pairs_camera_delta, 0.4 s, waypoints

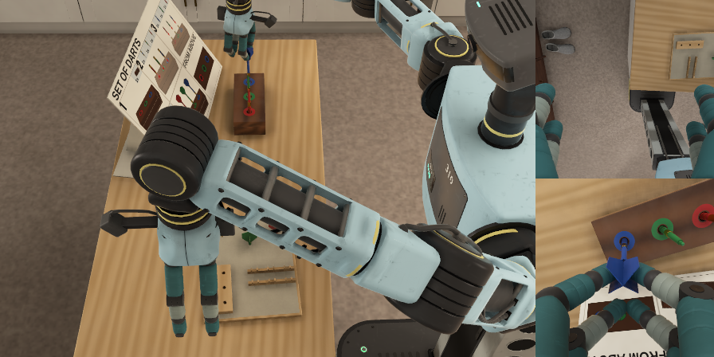R -69 -319 1607, -1 61 79, -28 76 -59, 7, tips 18 -13 131, 19 11 131, -19 9 131, -19 -6 131. L -84 116 769, 1 63 77, -3 -77 63, 112, tips 19 66 131, 19 -66 131, -19 -66 131, -19 66 131. Base. Camera 1194, -1 -63 -78

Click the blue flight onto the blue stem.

R: position x=+0 y=-1 z=+1 grip=-7 thumb thumb_x=+0 thumb_y=+3 thumb_z=-1 index index_x=+0 index_y=-5 index_z=-2 middle middle_x=+0 middle_y=-5 middle_z=-2 ring ring_x=+0 ring_y=+6 ring_z=-3 | L: position x=+0 y=+0 z=+0 rotation rx=+0.1 ry=+0.0 rz=+0.0 | base forward=+0 left=+0 turn_left=+0.0
